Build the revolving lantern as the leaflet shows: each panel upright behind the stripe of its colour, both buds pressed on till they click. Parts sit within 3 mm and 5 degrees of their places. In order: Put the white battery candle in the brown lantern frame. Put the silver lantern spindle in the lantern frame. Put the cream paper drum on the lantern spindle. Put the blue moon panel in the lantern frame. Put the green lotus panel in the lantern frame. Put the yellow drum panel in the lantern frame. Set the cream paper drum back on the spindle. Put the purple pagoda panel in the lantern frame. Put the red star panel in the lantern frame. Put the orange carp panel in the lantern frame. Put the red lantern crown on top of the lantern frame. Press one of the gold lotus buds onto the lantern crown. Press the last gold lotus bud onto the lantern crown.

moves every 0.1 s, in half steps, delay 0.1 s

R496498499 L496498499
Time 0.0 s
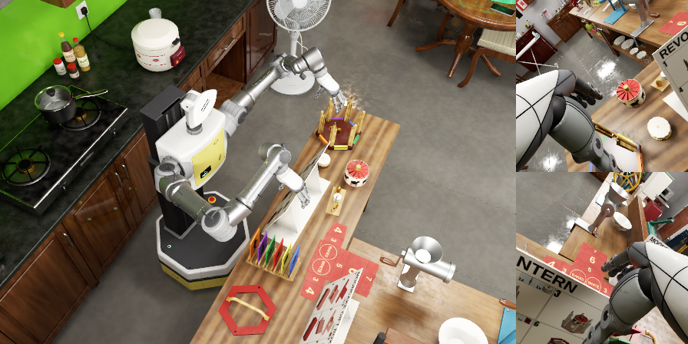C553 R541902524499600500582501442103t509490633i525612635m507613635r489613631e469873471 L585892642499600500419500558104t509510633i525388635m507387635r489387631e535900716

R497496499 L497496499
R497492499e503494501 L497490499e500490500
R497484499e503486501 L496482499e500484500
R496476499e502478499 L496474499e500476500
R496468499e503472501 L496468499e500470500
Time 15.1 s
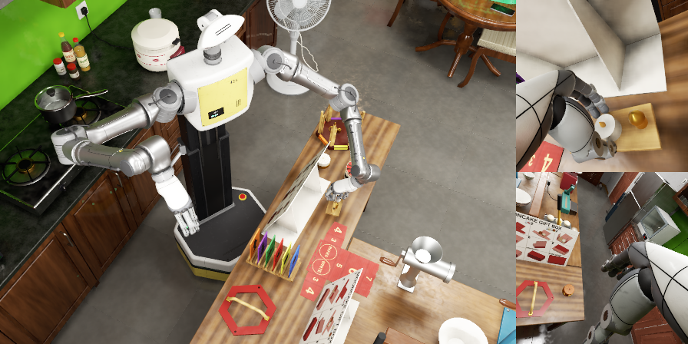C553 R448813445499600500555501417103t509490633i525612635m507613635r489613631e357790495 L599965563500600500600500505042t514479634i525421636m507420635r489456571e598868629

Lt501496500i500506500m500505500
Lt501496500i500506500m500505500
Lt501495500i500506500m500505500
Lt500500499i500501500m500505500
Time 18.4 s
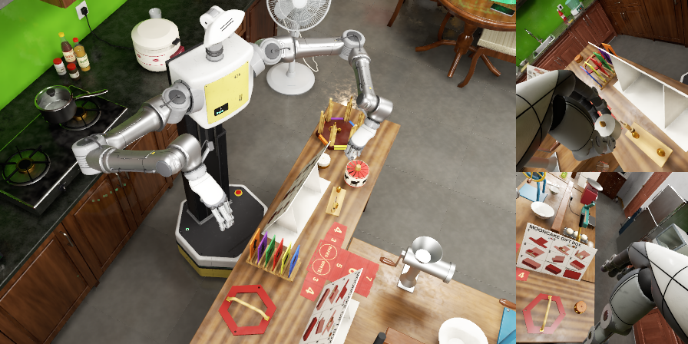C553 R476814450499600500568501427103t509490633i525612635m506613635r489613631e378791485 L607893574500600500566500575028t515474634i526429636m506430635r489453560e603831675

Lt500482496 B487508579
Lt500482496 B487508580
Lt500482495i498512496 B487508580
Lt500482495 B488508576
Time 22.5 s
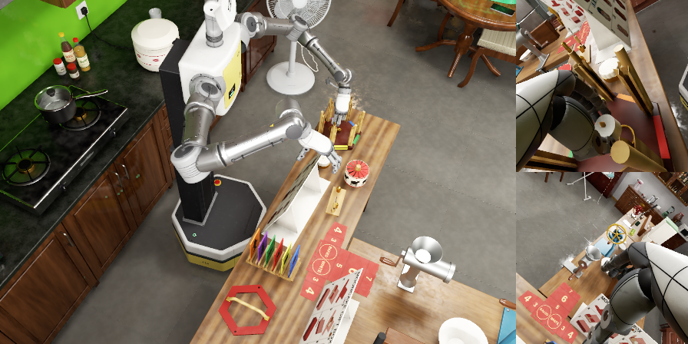C553 R553813497499600500596501471103t509490633i525612635m507613635r489613631e452791478 L606950670496600499511501599028t514474634i526430636m507430635r489453560e550863742

L496536500500500498500t499482495
L496532500t499482495
L498524502t499482495
L498518502t499482496
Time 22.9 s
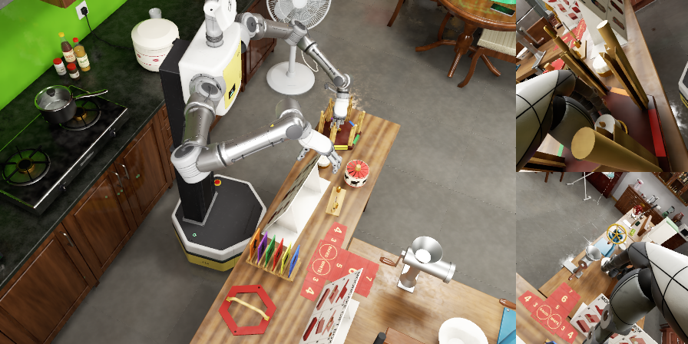C553 R554813497499600500596501471103t509490633i525612635m507613635r489613631e452791478 L605958670497600499511501599028t515474634i526430636m507430635r489453560e549867739

L498512502t499482496
L498510502t499482496
L498508502t499482496
L496506502t499482496
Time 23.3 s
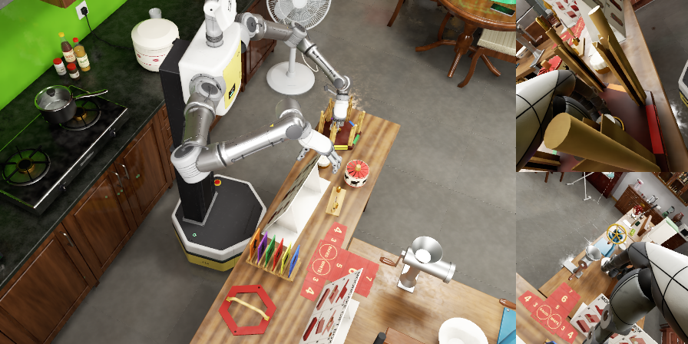C553 R553813497499600500596501471103t509490633i525612635m507613635r489613631e452791478 L605961670497600499511502599028t514474634i526430636m507430635r489453560e549869738

Lt499482496
Lt499482495
Lt499482495
Lt499485497i499509498m499504499
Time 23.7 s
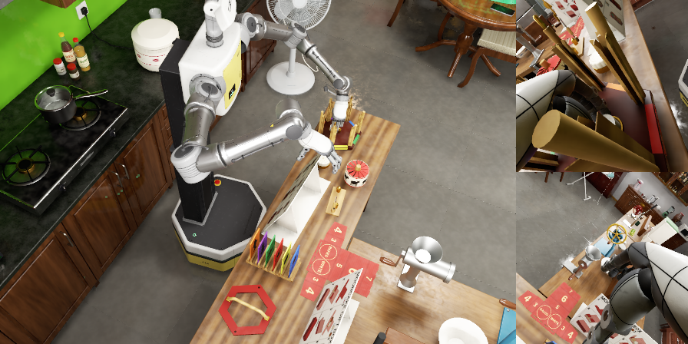C553 R553814497499600500596501471103t509490633i525612635m507613635r489613631e452791478 L605961670497600499511501599028t515474634i526430636m507430635r489453560e549870738

Lt499495499i500504499m500502499
Lt500501500i499500500m501500500
Li499500500
Lt500501500i500499500m500499500
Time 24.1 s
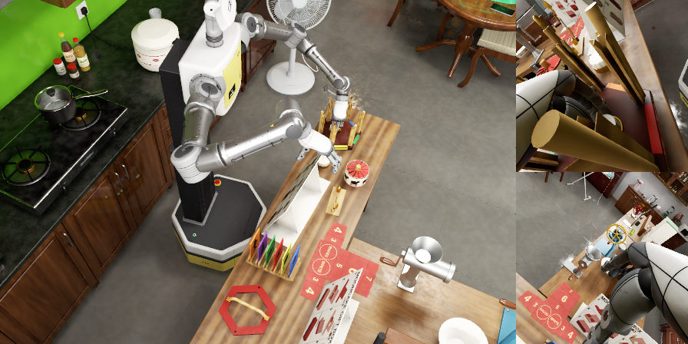C553 R553814497499600500596501471103t509490633i525612635m507613635r489613631e452791478 L605961670497600499511501599031t514476634i526428636m508429635r489453560e549870738

hold
Lt500502500i500498500m500497500
Lt499505500i500492499m500492500r500501503
Lt499507500i499489500m499488500r500501505
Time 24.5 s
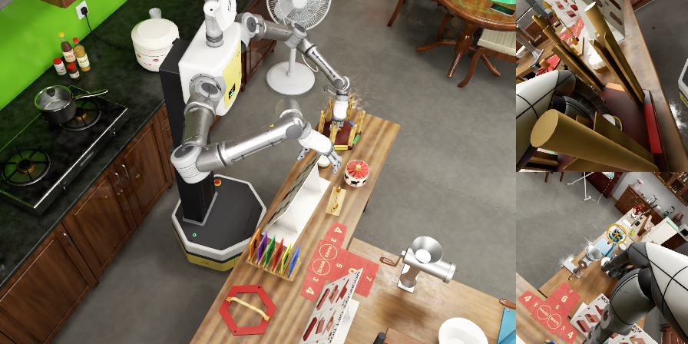C553 R553813497499600500596501471103t509490633i525612635m507613635r489613631e452791478 L605961670497600499511501599035t514477634i526426636m508426635r489453560e549870738

Lt499504500i500492500m499492500r500501506
Lt500501500r500501506
Lr500502505
L498496500r500502504
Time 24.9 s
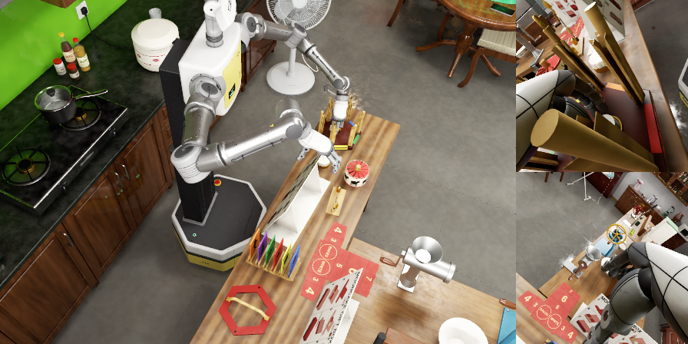C553 R553813497499600500596501471103t509490633i525612635m507613635r489613631e452791478 L605961670497600499511501599049t513482634i526417636m507417635r489455568e549870738

L498476500
L498452500e508470518
L498424500
L500406500
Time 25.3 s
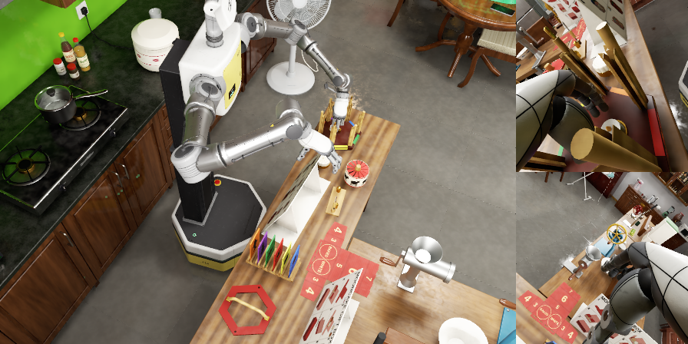C553 R554814497499600500596501471103t509490633i525612635m507613635r489613631e452791478 L605955670497600499511501599049t513482634i526417636m507417635r489457571e549867740

L500394500
L498390500
L498386500500500502500
L500384498e513436520
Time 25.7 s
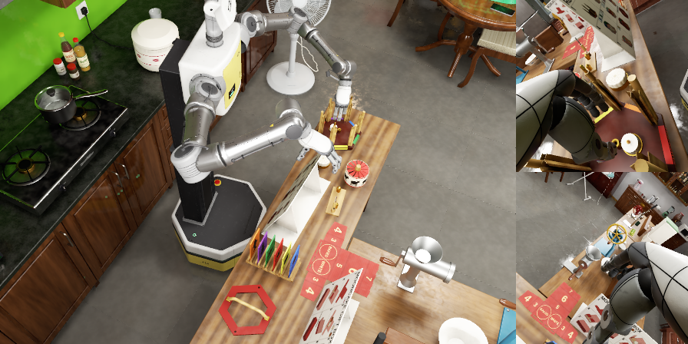C553 R553813497499600500596501471103t509490633i525612635m506613635r489613631e452791478 L605933670498600499511501599049t513482634i526417636m507417635r489457571e550855748

L500388488500496506500
L497392474500492510500
L495398460500488516500
L495404448503486520500
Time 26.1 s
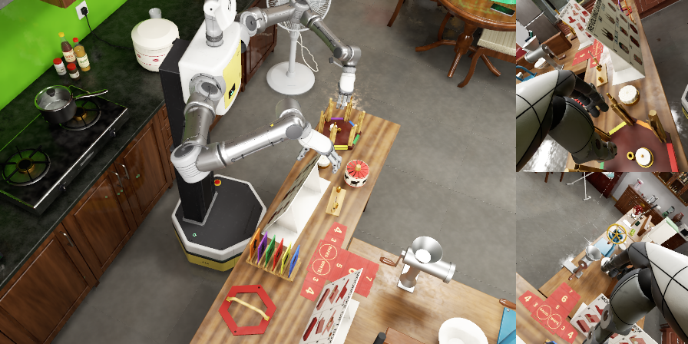C553 R553813498499600500596501471103t509490633i525612635m507613635r489613631e452791478 L605910666493600499507501600049t513482634i526417636m507417635r489457571e552843751

L494414444503484520500
L495428446500486518500
L497456466500492512500
L498482488500496506500
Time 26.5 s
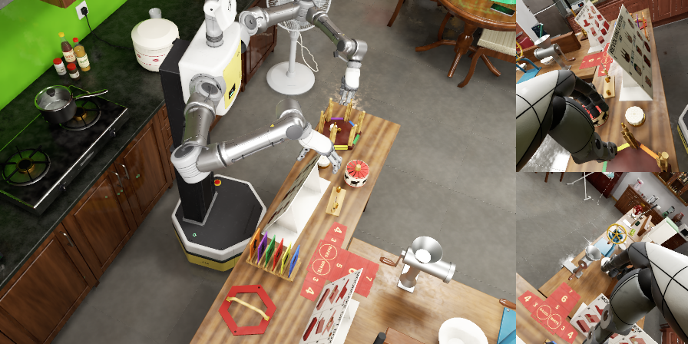C553 R554814497499600500596501471103t509490633i525612635m507613635r489613631e452791478 L604894655480598500496500600049t513482634i526417636m507417635r489457571e558837747

hold
hold
hold
hold
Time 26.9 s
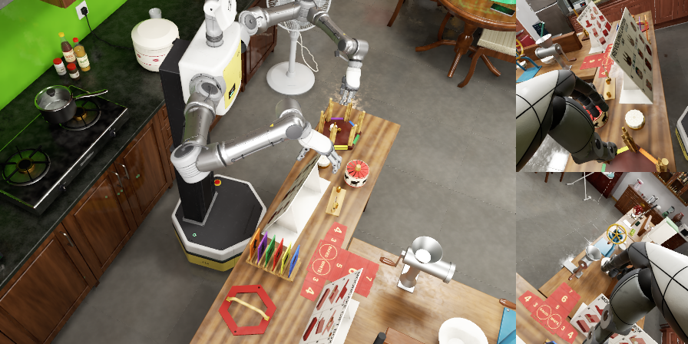C553 R553813498499600500596501471103t509490633i525612635m507613635r489613631e452791478 L604893654479598500495499600049t513482634i526417636m507417635r489457571e559837746

B501499497
L498498500 B502496488
B504491473
B507486458
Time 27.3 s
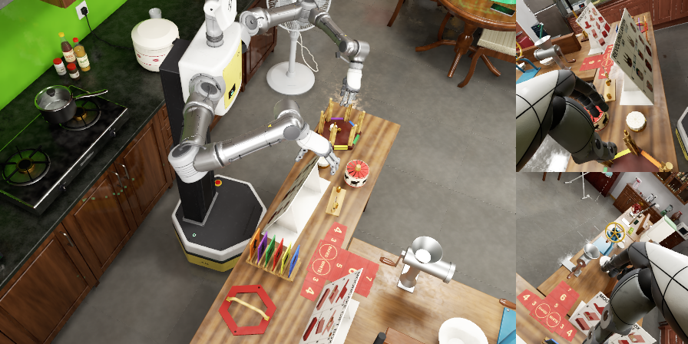C553 R551813495499600499595501469103t509490633i525612635m507613635r489613631e450791478 L605894650479598500498500600049t513482634i526417636m507417635r489457571e561837744

B509482446
B511478436
B512476428
B512475424
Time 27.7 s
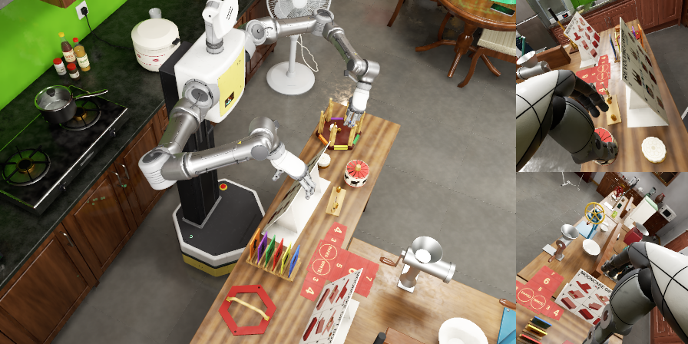C553 R528814471499600500589501454103t509490633i525612635m507613635r489613631e428791472 L606893615479598503514500599049t513482634i526417636m507417635r489457571e577837718

B511475425
B511476429
B511478435
B509482445
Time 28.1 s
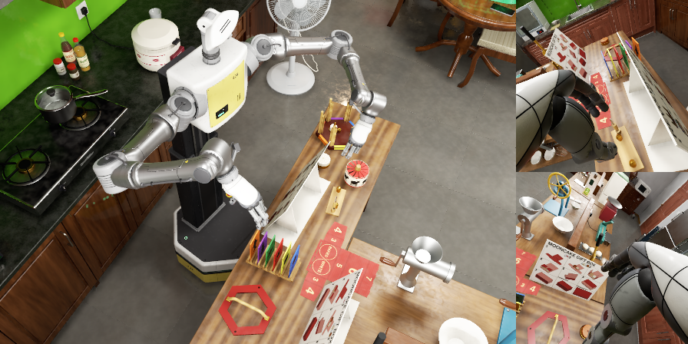C553 R492814447499600500577501436103t509490633i525612635m506613635r489613631e395791469 L599893571480598508535499594049t513482634i526417636m507417635r489457571e593837678

B507486458
B505491473
B502496488
hold
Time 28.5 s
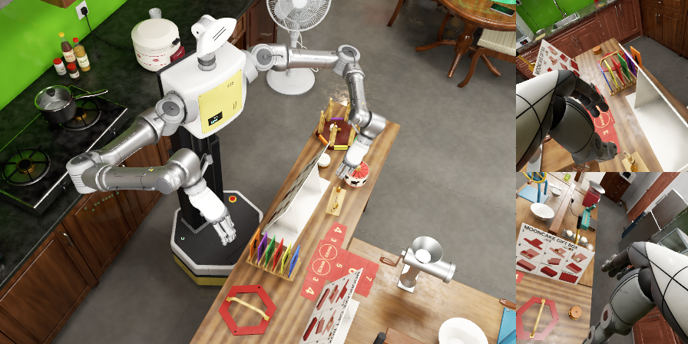C553 R472814437499600501570501428103t509490633i525612635m506613635r489613631e375791470 L593893549481598510544499590049t513482634i526417636m507417635r489457571e598837653

hold
hold
hold
hold
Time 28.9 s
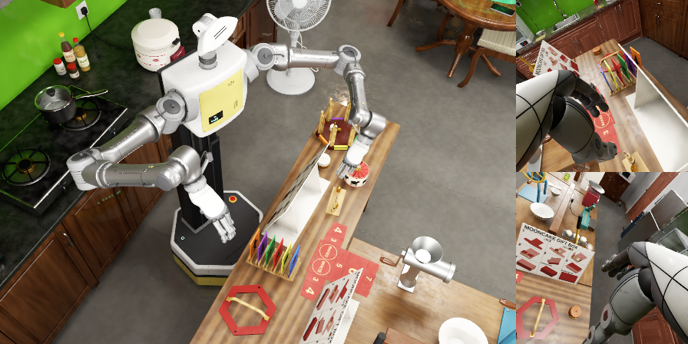C553 R473813438499600500569501428103t509490633i525612635m506613635r489613631e374791471 L593893550481598510545500590049t513482634i526417636m507417635r489457571e598837652

Lt500501500i499499500m500501500
Lt499506501i498492501m499510496
Lt497517501i495481501m499528478
Lt496523499i494477499m500533457
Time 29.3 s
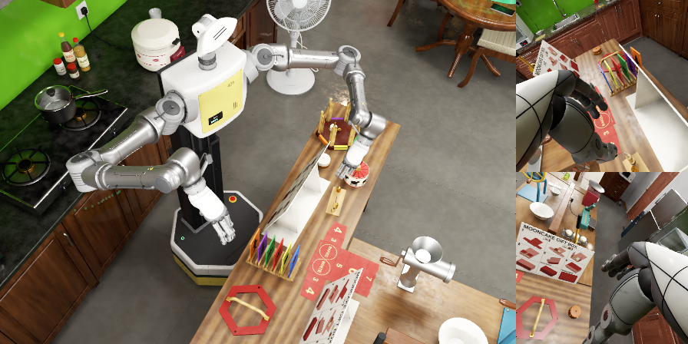C553 R473814437499600500569501428103t509490633i525612635m506613635r489613631e374791471 L593893550481598510544499590052t513486635i524411637m506424632r489457571e598837652

Lt497521497i494481497m500520459
Lt498512498i498490498m501507475
Li497496499m501503490
Lm500501493
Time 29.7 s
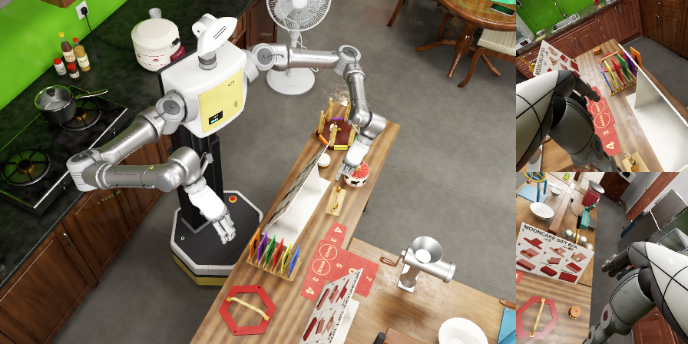C553 R473813438499600500570501428103t509490633i525612635m506613635r489613631e375791471 L593893550481598510544499590074t509510633i518388634m506452586r489457571e598837652

Lm500500495
L499514503t501495501i500503501
L500540500t501492501i500507501
L501566497500502500500t502490500i500509501
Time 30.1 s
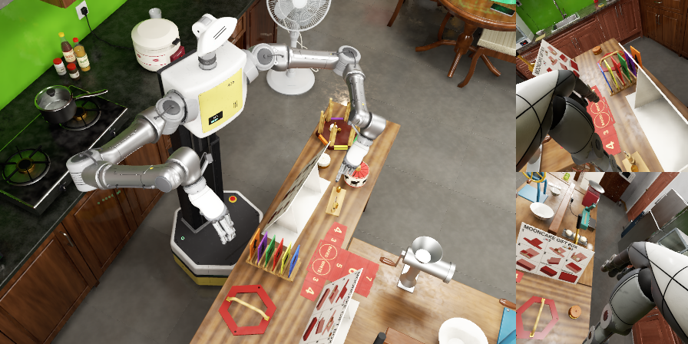C553 R473813438499600500570501428103t509490633i525612635m507613635r489613631e375791471 L593896550481598510544499590069t509507634i516390635m506453581r489457571e598837652

L501584495t502490500i500510500
L500594493t502491500i500509500
L499594494499502498500t502490500i500510500
L498592497t502490500i500510500
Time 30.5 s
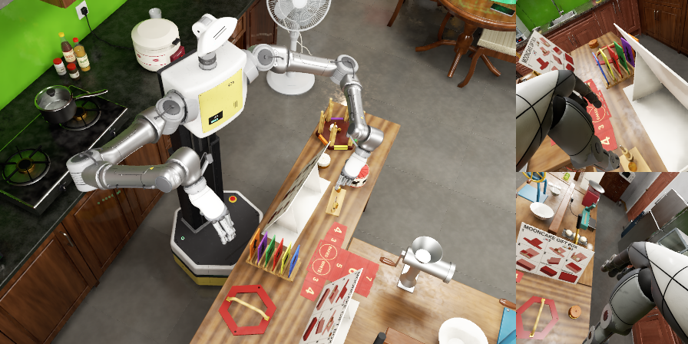C553 R473814437499600500570501428103t509490633i525612635m506613635r489613631e375791471 L593913548481598510545499589050t511494634i516403636m506453580r489457571e596847649

L500586496499502498500t502489500i500511500
L500576496t502490500i500510500e486538473
L499566498t502491500i500510500e488530477
L500544500t501492500i500505500
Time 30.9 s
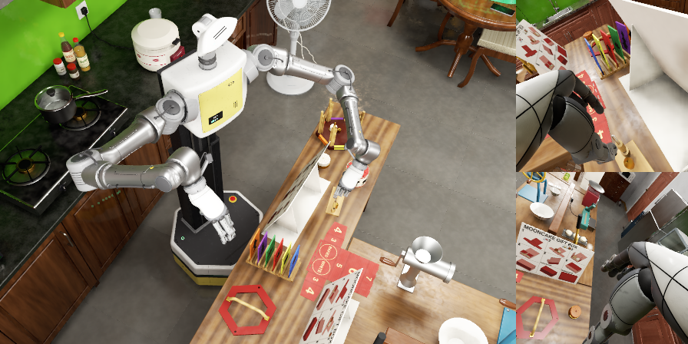C553 R473813438499600500570501428103t509490633i525612635m507613635r489613631e374791471 L594931547481598511547499588030t513481634i516417636m506453580r489457571e593856644

L498520501i500506500
Lt500499500
L498498504t500501500i500502500
Lt500494499i500508498m500500499r500500499
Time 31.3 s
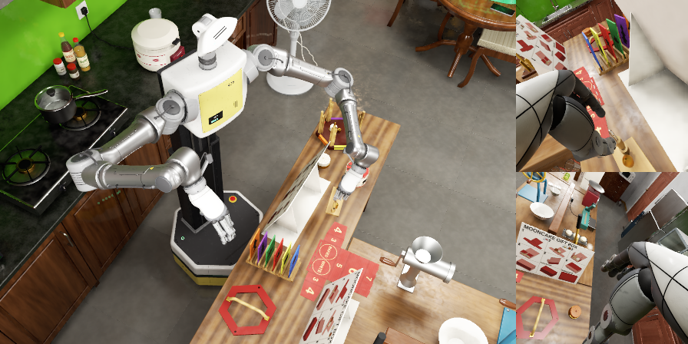C553 R473814438499600500570501428103t509490633i525612635m507613635r489613631e374791471 L594935547482598510547499588021t514475634i517423636m507453580r489457571e592859642

L498512504t500499500i500502500m500499500r500500501
L498536504t500494499i500507499m500500499r500500499
L497558502498500501500t500502501i500497501m500500501r500500501
L496568500
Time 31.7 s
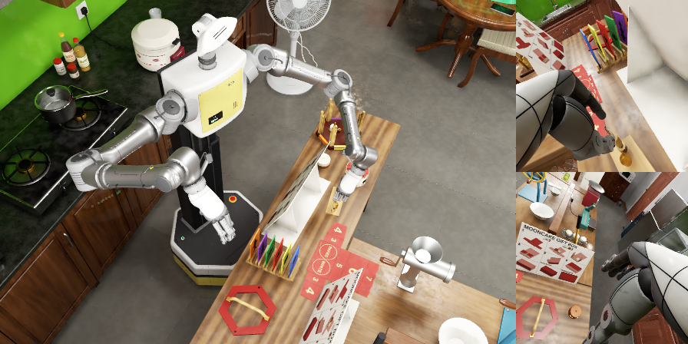C553 R473813438499600500570501428103t509490633i525612635m507613635r489613631e374791471 L593940547481598511547499588015t515471634i517429635m507453579r489457571e591861642

L498564501
L499552503t500501500
L499532503i499499500
L498514501
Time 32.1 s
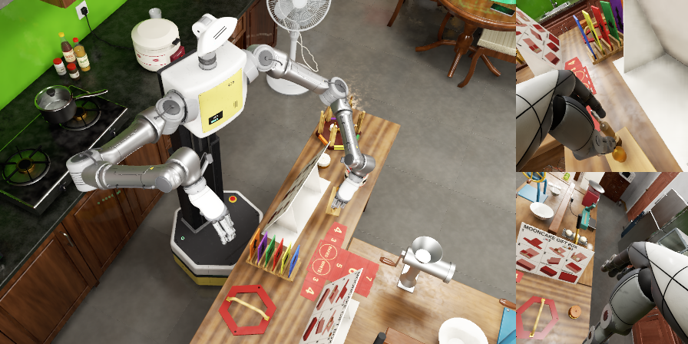C553 R473814437499600500570501428103t509490633i525612635m506613635r489613631e374791471 L593953547481598510547500588019t514474634i517425636m507453581r489457572e588868638

hold
hold
hold
Lt501496500i500505500
Lt501494500i500506500
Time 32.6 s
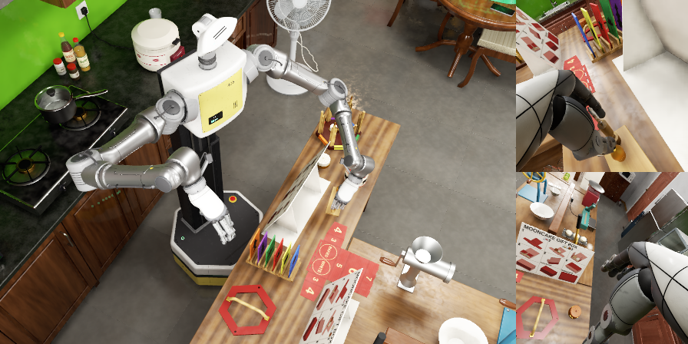C553 R473813438499600500570501428103t509490633i525612635m507613635r489613631e374791471 L593954547481598510547500588019t514474634i516424636m507453581r489457572e587869637

Li500507500
Lt501495500i501507500
Lt501496500i501507500
Lt501496500i501507500
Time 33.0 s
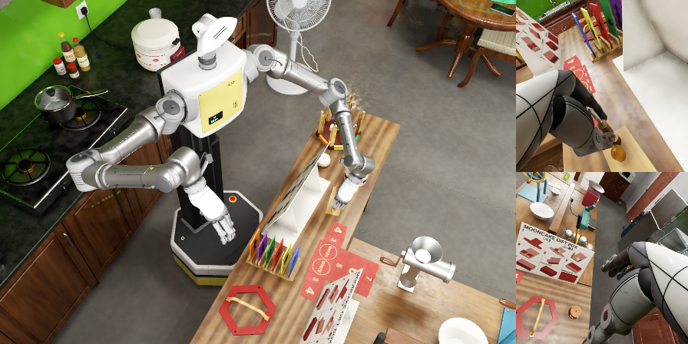C553 R473814438499600500570501428103t509490633i525612635m507613635r489613631e374791471 L593954547481598510547500588008t516467634i517433636m507453581r489457572e587869637

L499498503t501496500i501507500
Lt501496500i500505500
L499484503t500495498i500507497m500500499r500500499
L498460504t501489496i502512495m500500497r500500497
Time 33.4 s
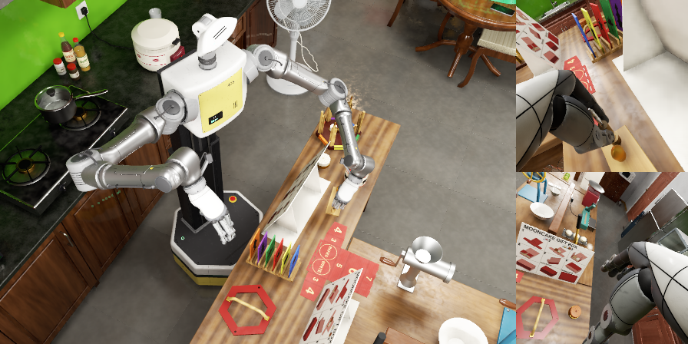C553 R473814438499600500570501428103t509490633i525612635m507613635r489613631e374791471 L593953547481598510547500588004t516465635i517438637m507453580r489457572e587869637

L504430502t502484494i503515493m500500496e522462517
L511408503500498500500t501484495r500500497e526450517
L523396503500496500500t501483495i502516494m500500497r500500497e526446517
L531392505500496500500t501484495m500500497r500500497e525444515
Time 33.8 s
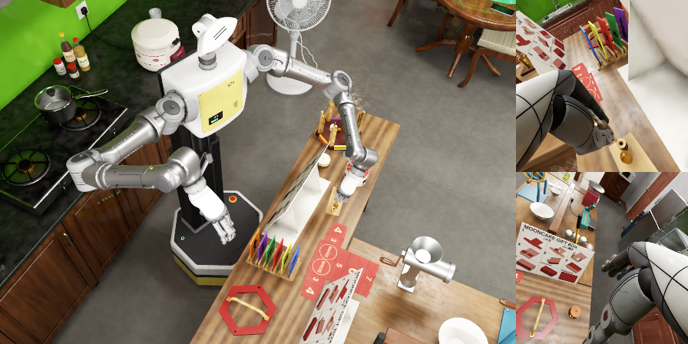C553 R473813438499600500570501428103t509490633i525612635m507613635r489613631e374791471 L595938547482598510546500589002t516464634i518439635m507453577r489457568e591862641

L537392508501494502500t501484495m500500497r500500497
L542390508501494502500t501484495m500500497r500499497
L544392507501492502500t501484495m500500497r500499497
L543390505499492503500t501484495m500500497r500499497
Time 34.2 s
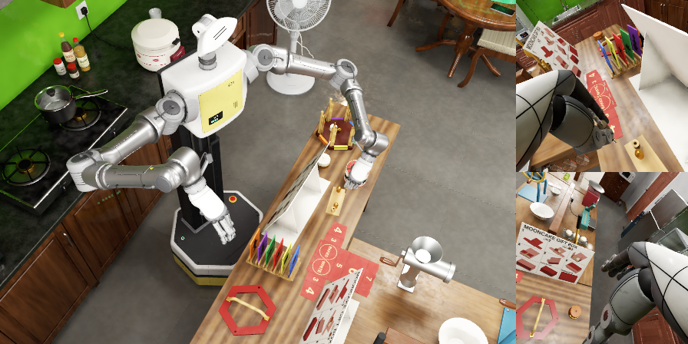C553 R473813438499600500570501428103t509490633i525612635m507613635r489613631e375791471 L603916548482598509542500591002t516464634i517439635m507453573r489456564e596850646

L538396505501494502500t501484495m500500497
L535404505500494500500t501484495m500500497r500499498
L526428501t501484495m500499497e509462492
L513466502501498502500t501486496i503513495r500498499
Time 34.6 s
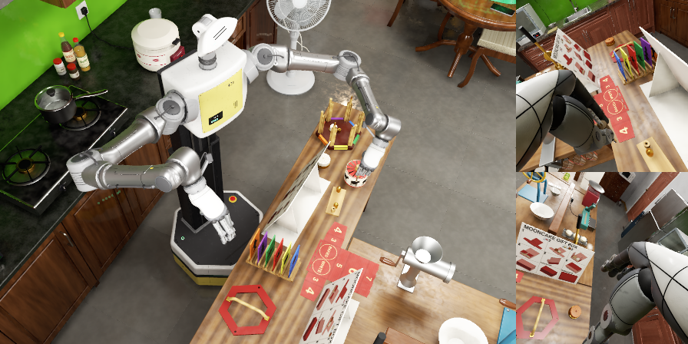C553 R473813438499600500570501428103t509490633i525612635m506613635r489613631e375791471 L611895549481598508537500593002t516464634i517439635m507452569r489455561e598840648

Lt500492498i501508497
Lt500493498i501507498
Lt500493498
Lt500493498m500500501
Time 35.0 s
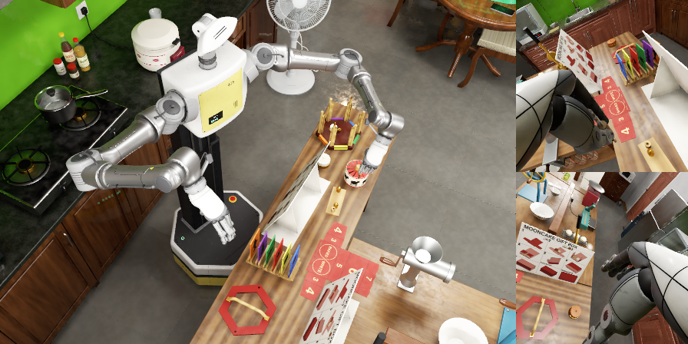C553 R473814438499600500570501428103t509490633i525612635m506613635r489613631e374790471 L612893549480598508537500593003t516464634i517439636m507451568r489453560e599837647

Lt500493498r500501501
Lt500493498 B500500506
Lt500493498 B500500518
L499498503t500493498 B501501531
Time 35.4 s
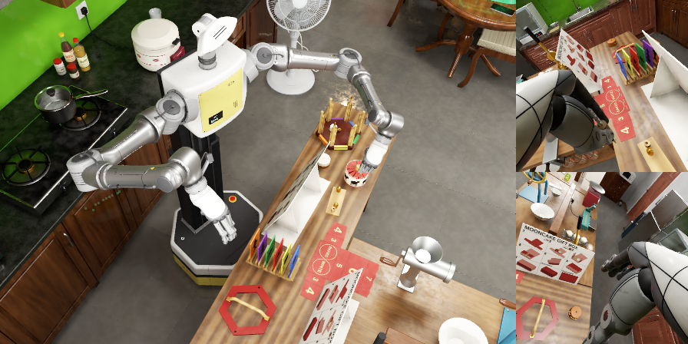C553 R475813438499600500570501429103t509490633i525612635m506613635r489613631e375790470 L612893550480598508536499593003t516464634i517439636m507451568r489454561e599837648

Lt500493498 B501501543
Lt500493498 B501502554
Lt500493498 B501502564
Lt500493498 B501502571
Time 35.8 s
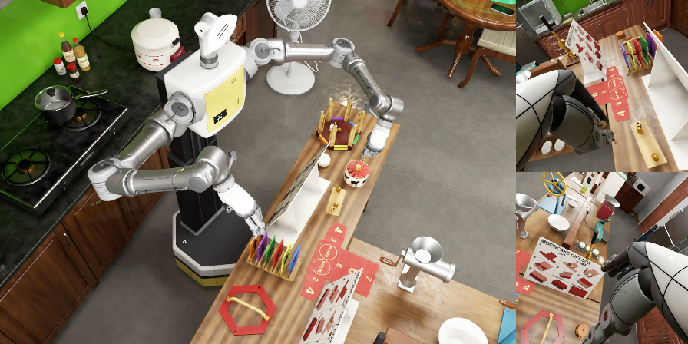C553 R498814443499600500579501439103t509490633i525612635m506613635r489613631e392790463 L619893573479598506523499597003t516464634i517439636m507451569r489454561e594837665

Lt500493498 B501502576
Lt500493498 B501502580
Lt500493498 B502502581
Lt500493498 B502502578
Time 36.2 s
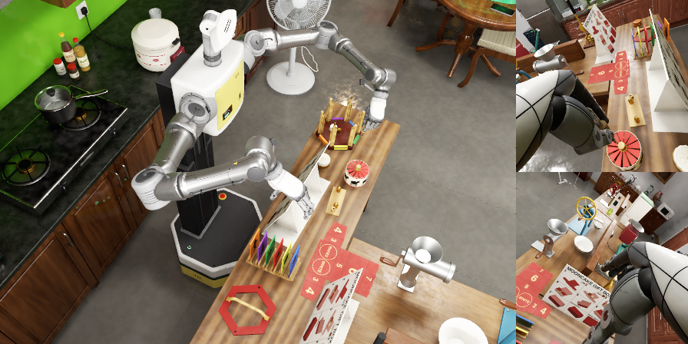C553 R534813458499600500591501458103t509490633i525612635m506613635r489613631e425790454 L623893612478598501501500600003t516464634i517439636m507451569r489454561e579837696

Lt500493498 B501502574
Lt500493498 B501502568
Lt500493498 B501502559
Lt500493498 B501501548
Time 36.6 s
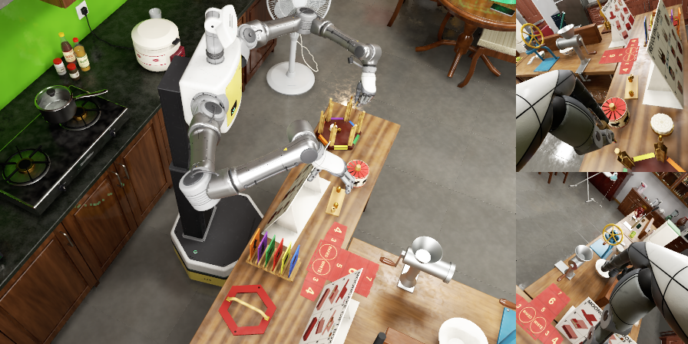C553 R564813480499600500597501478103t509490633i525612635m507613635r489613631e460790453 L620893648479598496480500598003t516464634i517439636m507451569r489454561e558837722

Lt499493498 B500501536
Lt499493498 B500501523
Lt499493498 B500500510
Lt499493498
